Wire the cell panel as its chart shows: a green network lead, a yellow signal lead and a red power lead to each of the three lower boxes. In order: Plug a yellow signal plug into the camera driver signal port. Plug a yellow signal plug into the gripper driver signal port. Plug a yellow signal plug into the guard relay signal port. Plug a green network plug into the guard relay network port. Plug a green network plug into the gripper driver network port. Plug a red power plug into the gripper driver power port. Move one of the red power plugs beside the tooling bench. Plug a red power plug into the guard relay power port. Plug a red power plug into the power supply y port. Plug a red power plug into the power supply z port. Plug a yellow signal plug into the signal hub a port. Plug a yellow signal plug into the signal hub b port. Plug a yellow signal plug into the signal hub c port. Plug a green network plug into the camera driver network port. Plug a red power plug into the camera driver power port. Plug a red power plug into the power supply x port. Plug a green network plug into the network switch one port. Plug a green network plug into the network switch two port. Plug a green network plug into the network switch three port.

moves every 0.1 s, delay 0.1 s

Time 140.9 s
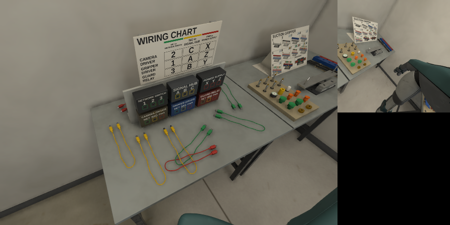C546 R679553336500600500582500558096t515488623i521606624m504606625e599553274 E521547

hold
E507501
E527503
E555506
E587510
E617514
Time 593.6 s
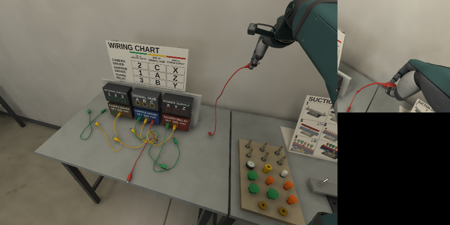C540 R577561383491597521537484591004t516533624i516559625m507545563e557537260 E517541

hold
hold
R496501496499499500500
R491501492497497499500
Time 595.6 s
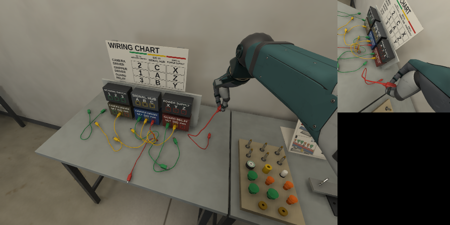C540 R549591358516598486477517596004t516533624i516559625m507545563e554536250 E517541

R484532483493487496500t501512496i502489496
R484532481493487496500t501511497i501490497
R485532481493487496500t501510497
R485533482492487496500
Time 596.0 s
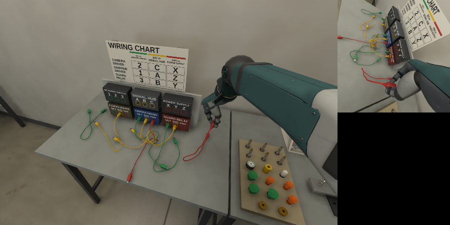C540 R543605351525595481461528588004t516534624i516560625m507545563e553535250 E517541

R487533483492488496500t500509498i501490497
R489533482492488496500t501510497i502489496
R495532481491489496500t501513496i502487495
R501532481491490497500t501509497i502491497
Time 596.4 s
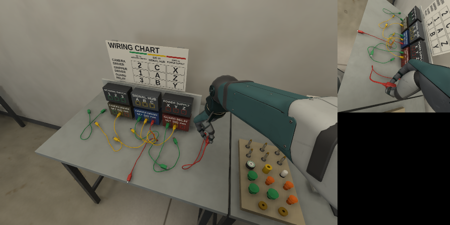C540 R539619343534591475448540576004t516533624i516559625m507545563e553536252 E517541

R508532483491492497500i501491497
R513531485491494497500
R517532489491496498500
R519532495492497498500
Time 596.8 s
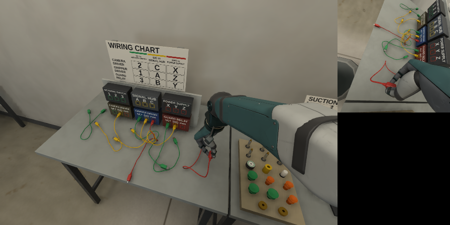C540 R544632336541585468443552564004t516533624i516559625m507545563e552536256 E517541

R522531500492498499500
R524530503492499499500t501511497i502490497
R523531507493499500500t501513496i502488496
R520532510494499500500t501515495i502485495
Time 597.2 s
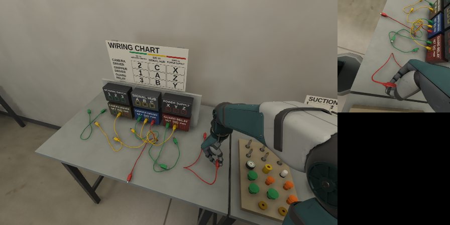C540 R553645336544580459442560556004t516533624i516559625m507545563e552538267 E517541

R515532514495498500500t501517494i503483493
R512531518496498500500t502519493i504481492
R509527519497498500500t502522492i504479491
R507523518498498500500
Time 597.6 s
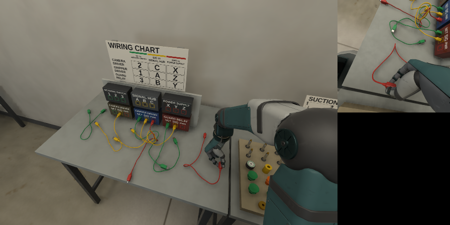C540 R559658342544577454441564550003t516534624i518559625m507545563e554544282 E517541

R505516513499499500500
R503511509t503521492
R501505505500500500500t503518493i499482492
R500502501t504511497i498488496
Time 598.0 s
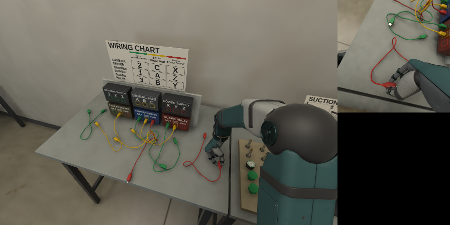C540 R561664347545576453440564548003t515534624i520559625m507545563e555550292 E517541

Rt504509498i499491497
Ri501492497
Rt501510497
Rt500510497
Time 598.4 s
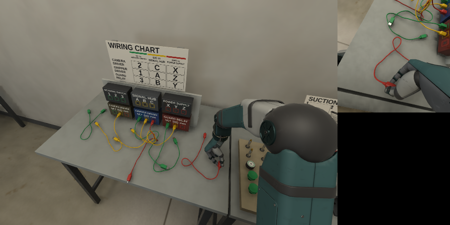C540 R561664347545576453440564548004t518533625i516559625m507545563e555550292 E517541

hold
Rt500511497i502489497
R501501502t500516494i503484494
R501503504500499500500
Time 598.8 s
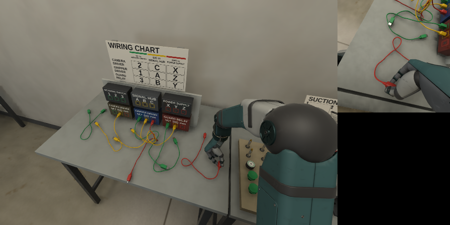C540 R561664347545576453440564548004t518534624i516559625m507545563e555550292 E517541

R501505506499499500500t500517494i503482494
R501506507499499500500
R501508508499499500500
R500510508499499500500
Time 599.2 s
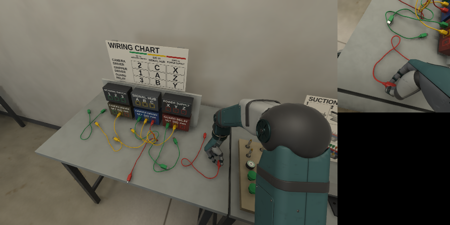C540 R562667350545576453439565546003t517534624i517559626m507545563e555552295 E517541

R500510508499499500500
R500509506499499500500
R500506504499499500500
R499504503499499500500t500514495i501486494
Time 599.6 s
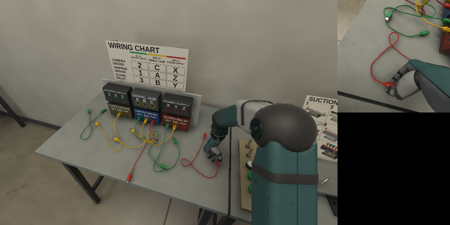C540 R562671353546575452439566544003t517534624i517559626m507545563e556556299 E517541

R499503502t500505498i500494498
Rt500499500i500501500
Rt500497500i501503500
Rt501496500i501505500
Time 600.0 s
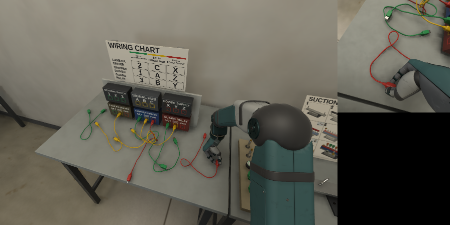C540 R561672353546575452438566543006t517532624i516561626m507545563e555557301 E517541

Rt500492500i500509500m500500502
Rt499494500i499507500m500498507
Ri499503500m499499508
Rt499499500i499500500m499499507
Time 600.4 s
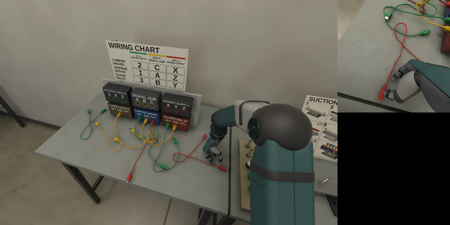C540 R561672353546575452438566543016t516525624i516569626m507544567e555557301 E517541

Rt499500500m500500505
Rm500500502
Rm500500502
hold
R500499500
R501494499
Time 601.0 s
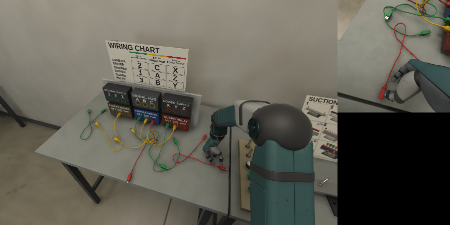C540 R561672353546575452438566543016t515525624i515569626m506543574e555557301 E517541

R501487499
R500478500501501500500
R499470502503503500500
R498463504505506499500
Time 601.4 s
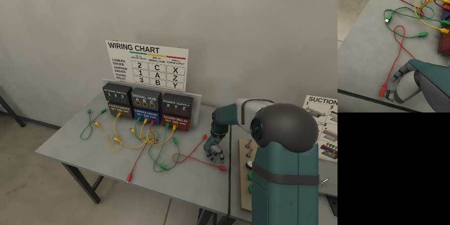C540 R561666353546575452439566544016t515525624i515569626m506543574e555555298 E517541

R497460506507510499500
R497464507509512499500
R498470506509514500500
R499476506509515500500
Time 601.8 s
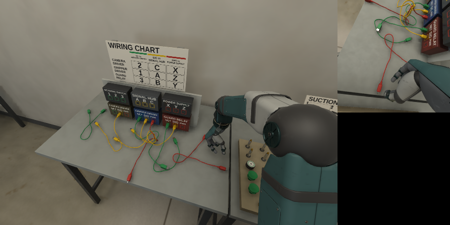C540 R560651356541579455446561558016t515525624i515569626m506543574e555548289 E517541

R498480508509516501500
R497482508508515501500
R496483507508515501500
R497484506508515502500
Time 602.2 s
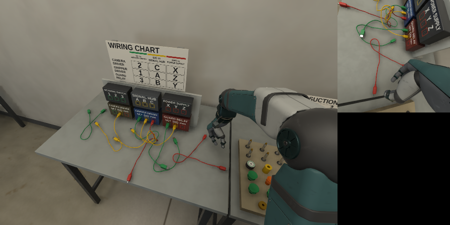C540 R559642359530585457460552575016t515525624i515569626m506543574e555544282 E517541

R497484505508515502500
R496484505509515503500
R495485505509515503500
R495485504508515504500
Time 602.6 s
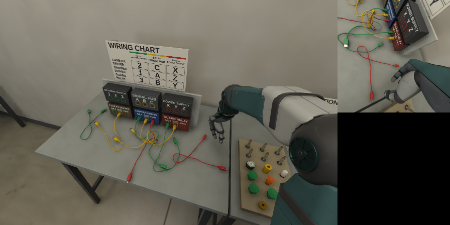C540 R557636361518591462477541588016t515525624i515569626m506543574e555541275 E517541

R496484504508515504500
R497483504508515505500
R497483503508515505500
R496483503508514506500
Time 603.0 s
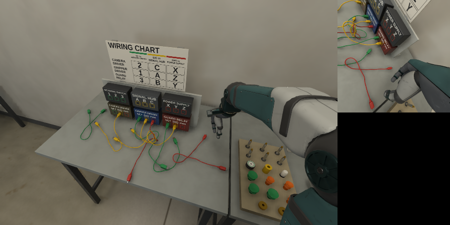C540 R554629363505595471495530595016t515525624i515569626m506543574e554539269 E517541

R495483504508514506500
R495484503508514506500
R496484502508514507500
R497484502508514507500
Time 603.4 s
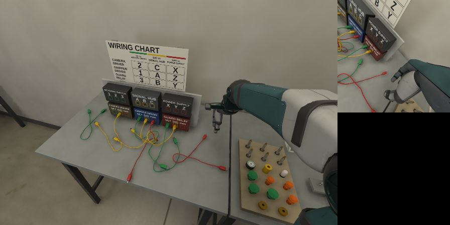C540 R552622365492598482513519597016t515525624i515569626m506543574e554537262 E517541

R497484502508514508500
R497484503508513508500
R496485503508513508500
R496485502508513509500
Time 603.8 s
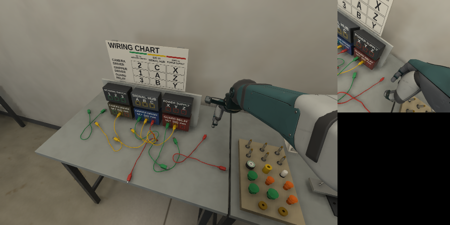C540 R550616367479598496531510595016t515525624i515569626m506543574e554536256 E517541

R496485502508512509500
R497487501507511509500
R497489500506510508500
R498492500505507506500
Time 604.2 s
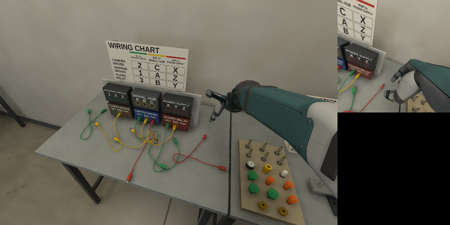C540 R548610368467594512546505589016t515525624i515569626m506543574e554536250 E517541

R499494500504505504500
hold
R500499500500501501500
hold
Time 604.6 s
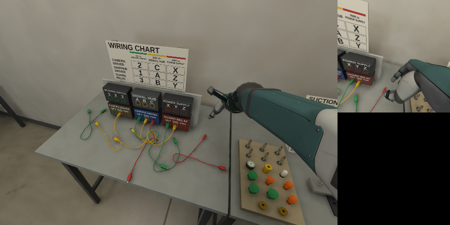C540 R547607369462590520553504585016t515525624i515569626m506543574e554535247 E517541

hold
B500500499
B500500495
B499500488
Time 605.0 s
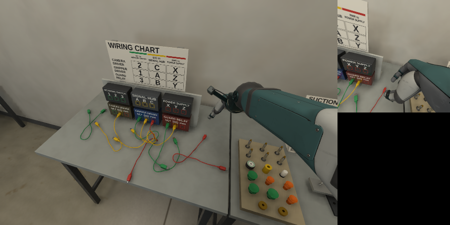C540 R547607368462590519553504585016t515525624i515569626m506543574e554535247 E517541

B498500480
R501500500 B498500472
B497500466
B497500460
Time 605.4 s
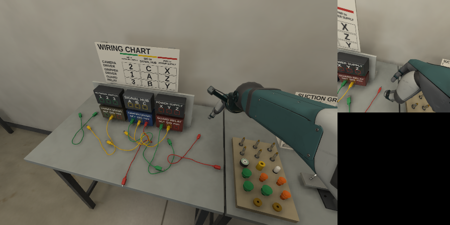C540 R548607369462590519553504585016t515525624i515569626m506543574e554535247 E517541

B496500454
B496500447
R501500500 B495500441
B495500436
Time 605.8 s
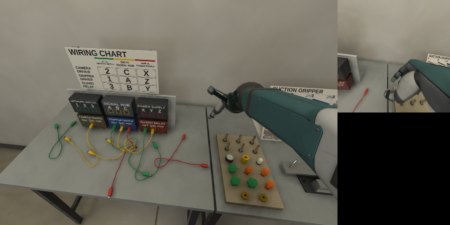C540 R548607369462590519553504585016t515525624i515569626m506543574e553535247 E517541

B495500432
B495500428
R501500500 B494500424
B493501420
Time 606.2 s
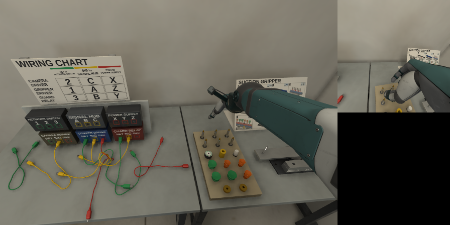C540 R548607369462590519553504585016t515525624i515569626m506543574e553535247 E517541

B493501417
B493501415
B493501413
B493501412
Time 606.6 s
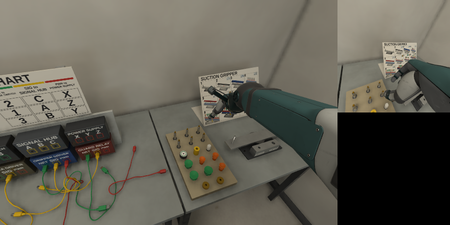C540 R548607368462590519553504585016t515525624i515569626m506543574e553535247 E517541

B493501412
B493501412
B493501413
B493501414
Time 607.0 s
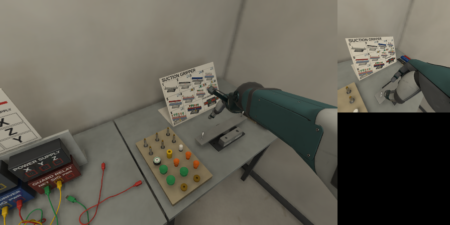C540 R548607368462590519553504585016t515525624i515569626m506543574e553535247 E517541

B494501415
B494501417
B494501421
B494501425
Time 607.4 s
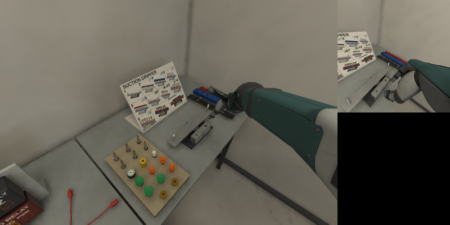C540 R548607368462590519553504585016t515525624i515569626m506543574e553535247 E517541

B494501429
B495501432
B495501437
B496501443
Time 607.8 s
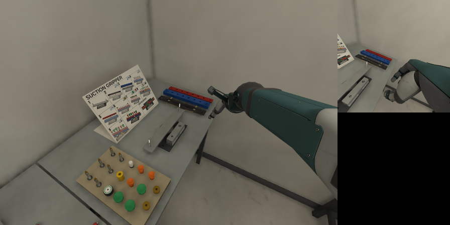C540 R548607369462590519553504585016t515525624i515569626m506543574e553535247 E517541

R500500500 B496501449
B497501454
R500500500 B497501460
B498501467
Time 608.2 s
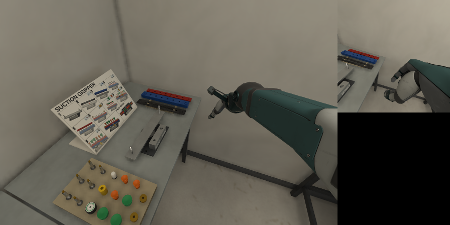C540 R548607369462590519553504585016t515525624i515569626m506543574e554535247 E517541

B498500475
R500500500 B499500481
B499500488
R499500500
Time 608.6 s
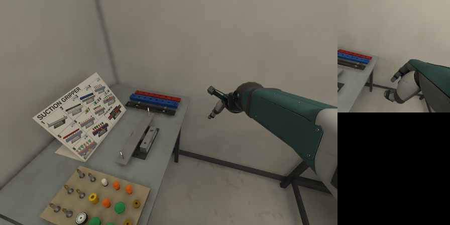C540 R548607369462590519553504585016t515525624i515569626m506543574e554535247 E517541

B497500499
B492500500
B485500501
B478500502
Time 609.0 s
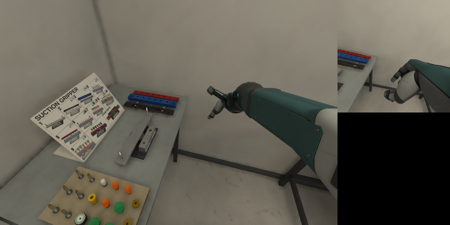C540 R547607368462590519553504585016t515525624i515569626m506543574e554535247 E517541

B471500502
B465500503
B460500503
B455500503
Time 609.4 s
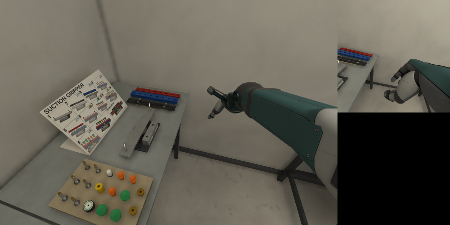C540 R547607368462590519553504585016t515525624i515569626m506543574e554535249 E517541

B449500502
B444500501
B440500501
B437500501
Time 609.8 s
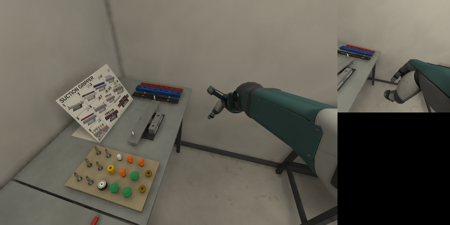C540 R547607369462590519553504585016t515525624i515569626m506543574e555535250 E517541

B433500501
B430500501
B427500501
B425500501
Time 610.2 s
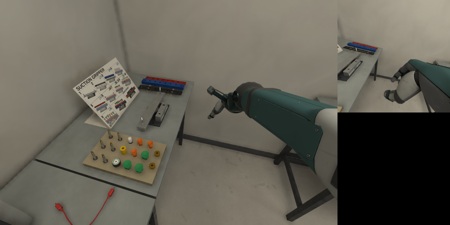C540 R547607368462590519553504585016t515525624i515569626m506543574e555535251 E517541

B424500500
B424500500
B424499500
B424499500
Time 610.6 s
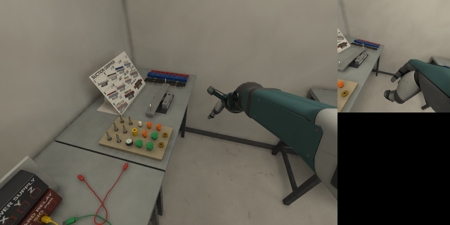C540 R547607369462590519553504585016t515525624i515569626m506543574e555535251 E517541

B424500499
B426500498
B429500499
B431500500
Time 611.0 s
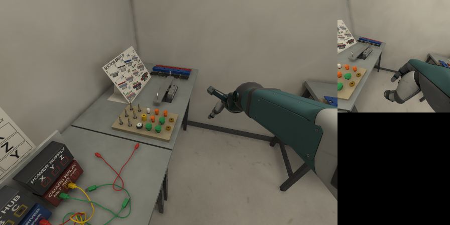C540 R547607369462590520553504585016t515525624i515569626m506543574e555535251 E517541

B434500499
B438500500
B442500500
B447500500
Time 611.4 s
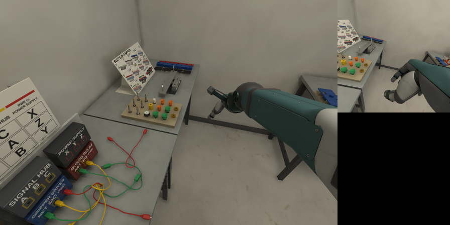C540 R547607369462590520553504585016t515525624i515569626m506543574e555535250 E517541

B452500499
B457500499
B463500500
B469500500
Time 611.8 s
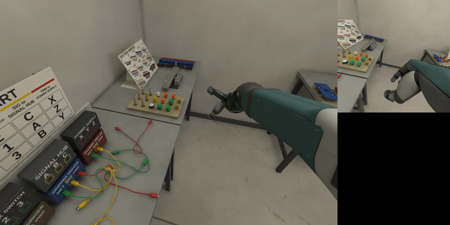C540 R547607369462590519553504585016t515525624i515569626m506543574e554535249 E517541

B475500500
B481500500
B488500500
B494500499
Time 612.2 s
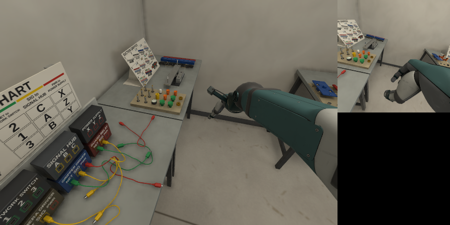C540 R547607369462590520553504585016t515525624i515569626m506543574e554535248 E517541

hold
hold
hold
hold
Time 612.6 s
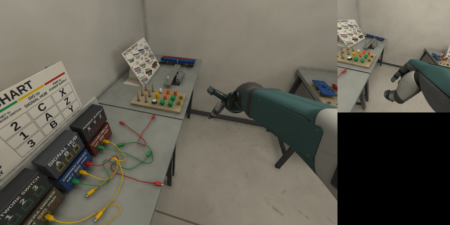C540 R547607368462590519553504585016t515525624i515569626m506543574e554535247 E517541

B500500500 E505501
E526506
E559512
E591519
E610523
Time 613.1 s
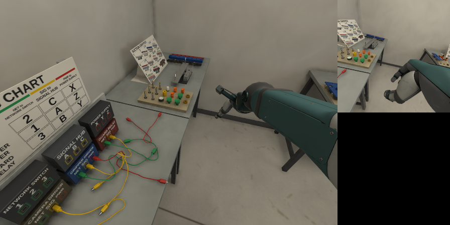C541 R559606364463590523560504580016t515525624i515569626m506543574e555535243 E522542

E609523
E588518
E554511
hold
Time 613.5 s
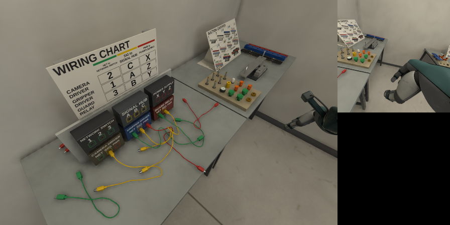C547 R612605329477590536588504547016t515525624i515569626m506543574e556533220 E547548

hold
hold
hold
hold
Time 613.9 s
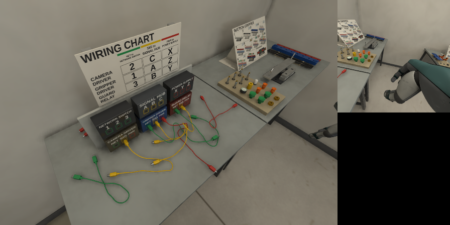C548 R620604319480590538592504539016t515525624i515569626m506543574e555533216 E553549

hold
R498502506500499500500
R495504514501498500500
R491508524501496500500
R487510532502495500500
R484511539502495501500
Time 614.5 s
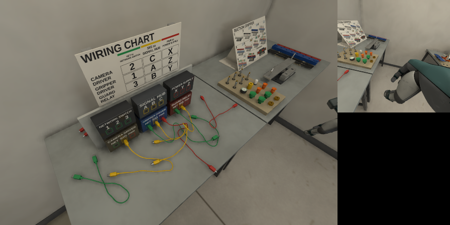C548 R618606324479590538591504542016t515525624i515569626m506543574e557533219 E553549

R483510543503495501500
R481512544503494501500
R479514543503494501500
R478515542504495501500
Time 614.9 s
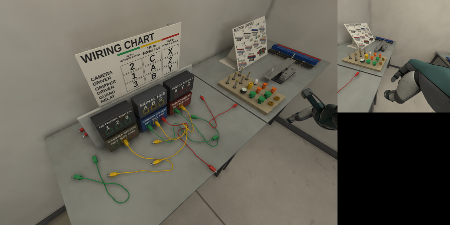C548 R612610341475589539587504549016t515525624i515569626m506543574e562535230 E553549

R477516542504495501500
R477517542504496501500
R478518542504496502500
R478518542504496502500
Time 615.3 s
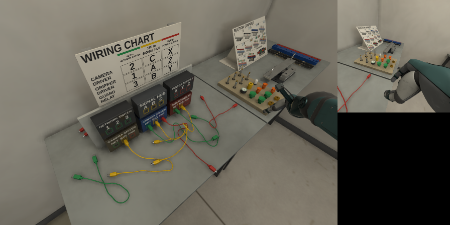C548 R603617358470586541583503555016t515525624i515569626m506543574e565539243 E553549

R478518541504497502500
R478520540504497502500
R477522540505497502500
R477523538505498502500
